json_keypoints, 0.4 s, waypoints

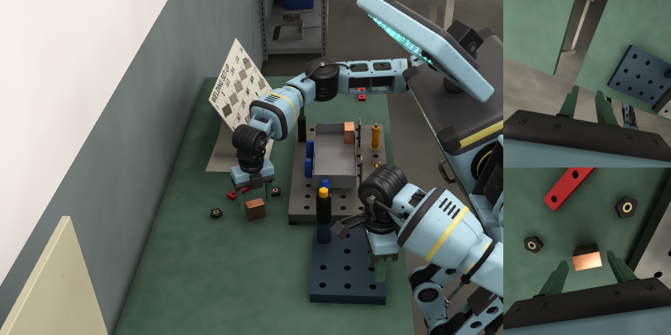R 620 -78 56, 1 0 -100, -97 -25 -1, 72. L 391 399 236, 1 0 -100, 0 -100 0, 31. Base. Camera 636 1288 1165, -1 -81 -59, -100 7 -7
{"right": {"points": [619.2, -78.0, 176.2, 664.5, -66.4, 56.6, 575.8, -89.8, 55.9]}, "left": {"points": [390.4, 399.1, 356.5, 391.1, 373.7, 236.4, 391.2, 425.1, 236.6]}, "base": [0.0, 0.0, 0.000]}

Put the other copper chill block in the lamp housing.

{"right": {"points": [619.0, -77.8, 176.4, 648.8, -70.3, 56.6, 591.0, -85.5, 56.2]}, "left": {"points": [390.5, 399.0, 356.5, 391.1, 373.6, 236.4, 391.3, 425.0, 236.5]}}
